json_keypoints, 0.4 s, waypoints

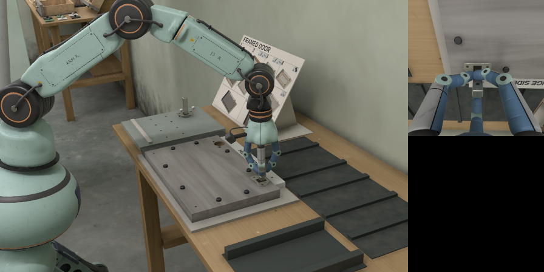R 511 -299 55, 0 -1 -100, 49 87 -1, 8, tips 0 -11 144, 8 -2 142, -13 10 145. Base. Camera -71 -1340 699, 34 84 -41, 92 -40 -5
{"arm": {"points": [510.3, -297.8, 174.6, 503.9, -311.3, 54.7, 517.7, -286.8, 54.5], "thumb": [0.0, -11.1, 144.4], "index": [8.1, -2.4, 141.7], "middle": [-13.3, 10.0, 144.5]}, "base": [0.0, 0.0, 0.000]}

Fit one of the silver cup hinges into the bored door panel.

{"arm": {"points": [511.3, -295.8, 161.5, 504.0, -308.5, 41.6, 517.5, -284.7, 41.4], "thumb": [0.0, 6.9, 133.5], "index": [-12.8, -7.3, 127.4], "middle": [12.2, -7.4, 126.7]}}
